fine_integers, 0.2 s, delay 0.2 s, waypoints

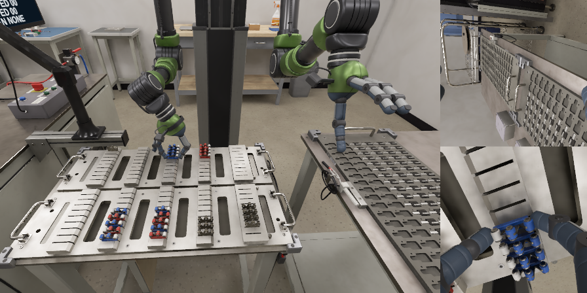R 408 -192 44, 0 -7 -100, -24 -97 7, 59, tips 0 -27 145, 12 24 150, -12 74 147. L 671 221 303, 88 0 -47, -47 0 -88, 126, tips 0 75 145, 12 -74 147, -12 -74 147. Base. Camera 987 -71 512, -79 6 -61, 6 100 2
40780,-19193,4393,30483,-3766,64,5864,0,-2697,14547,1152,2383,14996,-1151,7370,14671,67064,22081,30324,-15620,15557,-9405,12610,0,7517,14544,1152,-7405,14655,-1151,-7405,14655,0,0,0

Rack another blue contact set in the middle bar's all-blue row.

40797,-19277,4167,30503,-3762,62,5941,0,-3021,14534,1152,2513,14960,-1152,7360,14675,67105,22023,30326,-15628,15635,-9300,12610,0,7519,14542,1152,-7410,14652,-1151,-7410,14652,-22,6,1
